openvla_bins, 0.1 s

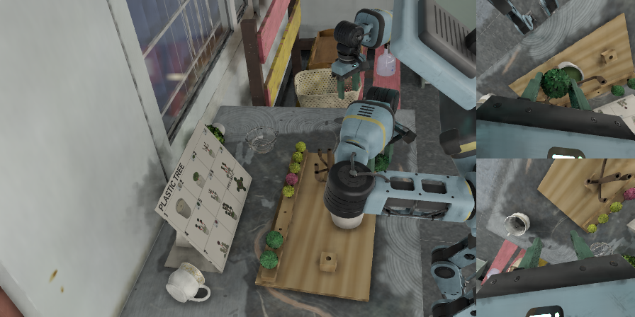R 372 -227 1594, 14 76 63, -79 47 -39, 56. L 395 13 1326, 16 75 64, -86 42 -28, 50. Base. Camera 1164, -14 -76 -63

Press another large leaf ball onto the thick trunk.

128 128 128 128 128 128 130 128 129 128 128 128 128 91 128 128 128
